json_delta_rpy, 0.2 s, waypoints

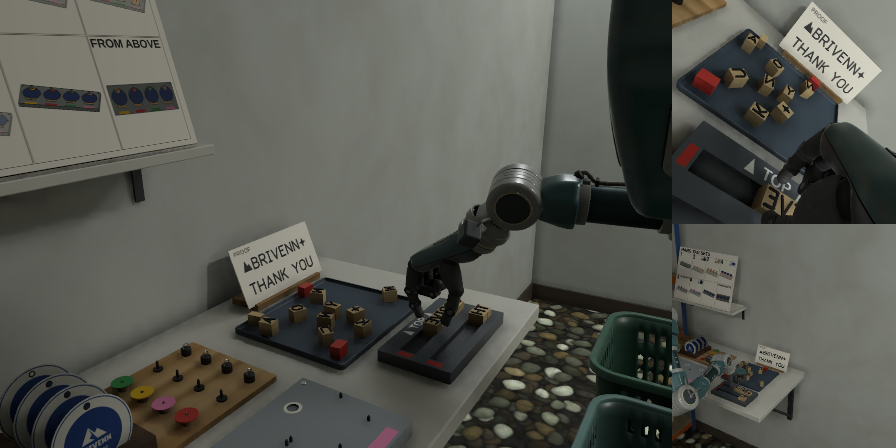R 343 -326 43, 2 -2 -100, 99 -11 3, 15, tips 15 25 125, 16 68 126, 6 43 74, -10 40 66, -21 39 60. Base. Camera 87 390 412, 49 -83 -29, -87 -50 -3

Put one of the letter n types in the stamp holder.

{"arm": {"position": {"x": 2.3, "y": -1.3, "z": 11.7}, "rotation": {"roll": -0.3, "pitch": -0.4, "yaw": 0.1}, "thumb": {"thumb_x": -0.1, "thumb_y": 0.1, "thumb_z": 0.0}, "index": {"index_x": -0.1, "index_y": -0.3, "index_z": -0.1}, "middle": {"middle_x": -0.1, "middle_y": -0.2, "middle_z": -0.1}, "ring": {"ring_x": -0.1, "ring_y": 0.5, "ring_z": -0.4}, "little": {"little_x": 0.1, "little_y": 0.1, "little_z": 0.2}}, "base": {"forward": 0.3, "left": 0.0, "turn_left": 0.0}}
